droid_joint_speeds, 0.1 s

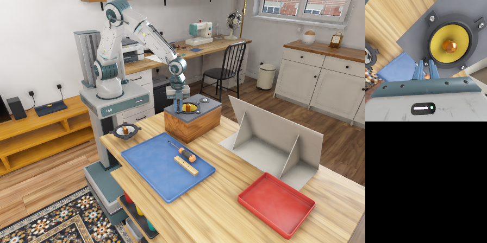R joints 1 30 25 106 -16 46 62, 526 176 160, 1 -1 -100, 50 87 0, 15. Torso joints 554. Base. Camera 1314 -453 718, -65 54 -53, 64 77 0

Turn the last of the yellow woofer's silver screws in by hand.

[0.30, 0.01, 0.41, 0.01, -0.18, 0.10, -1.44, 0.87, 0.000, 0.000, 0.000, 0.00]
